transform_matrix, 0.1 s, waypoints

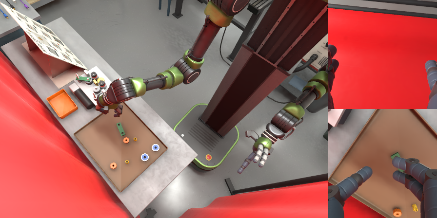R 551 -386 968, 3 -6 -100, -65 75 -7, 29, tips 0 -24 145, 12 23 147, -12 23 147. L 359 215 1069, 100 0 7, 7 0 -100, 126, tips 0 75 145, 12 -74 147, -12 -74 147. Base. Camera 721 22 1857, -36 -24 -90, -67 74 7
right matrix: -0.756 -0.653 0.030 0.551 -0.654 0.754 -0.065 -0.386 0.020 -0.069 -0.997 0.968; gripper: 0.029; thumb: 0.000 -0.024 0.145; index: 0.012 0.023 0.147; middle: -0.012 0.023 0.147
left matrix: 0.003 0.072 0.997 0.359 -1.000 -0.001 0.003 0.215 0.001 -0.997 0.072 1.069; gripper: 0.126; thumb: 0.000 0.075 0.145; index: 0.012 -0.074 0.147; middle: -0.012 -0.074 0.147
base: 0.000 0.000 0.000

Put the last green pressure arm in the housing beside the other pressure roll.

right matrix: -0.425 -0.905 0.002 0.560 -0.905 0.425 -0.007 -0.319 0.005 -0.004 -1.000 0.941; gripper: 0.030; thumb: 0.000 -0.024 0.146
left matrix: 0.000 0.064 0.998 0.360 -1.000 0.000 0.000 0.215 0.000 -0.998 0.064 1.069
